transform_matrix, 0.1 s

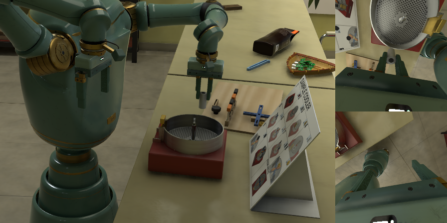R 280 -337 310, 0 0 -100, 0 -100 0, 110. L 450 75 190, 0 1 -100, -98 -22 0, 23. Base. Camera 958 -1521 897, -33 84 -42, 92 39 5
right matrix: 1.000 0.001 -0.002 0.280 0.001 -1.000 -0.001 -0.337 -0.002 0.001 -1.000 0.310; gripper: 0.110
left matrix: 0.219 -0.976 -0.003 0.450 -0.976 -0.219 0.006 0.075 -0.007 0.001 -1.000 0.190; gripper: 0.023
base: 0.000 0.000 0.000

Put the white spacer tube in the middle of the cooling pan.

right matrix: 1.000 0.001 -0.001 0.279 0.001 -1.000 0.001 -0.338 -0.001 -0.001 -1.000 0.310
left matrix: 0.235 -0.972 0.001 0.453 -0.972 -0.235 -0.002 0.026 0.002 -0.001 -1.000 0.200; gripper: 0.000
